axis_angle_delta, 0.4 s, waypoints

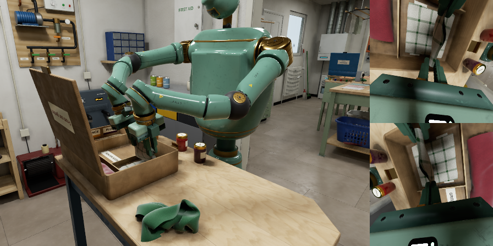R 499 -48 104, -21 21 -96, 98 0 -21, 2. L 500 60 105, -22 -10 -97, -97 0 23, 13. Base. Camera 927 683 438, -65 -70 -30, -73 68 1

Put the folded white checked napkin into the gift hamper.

right position: 1.6 0.0 -1.8; rotation: -0.01 1.00 0.03 3.4; gripper: 0.0
left position: 1.5 0.0 -1.7; rotation: 0.01 1.00 -0.01 3.1; gripper: 0.6
base: 0.0 0.0 0.0
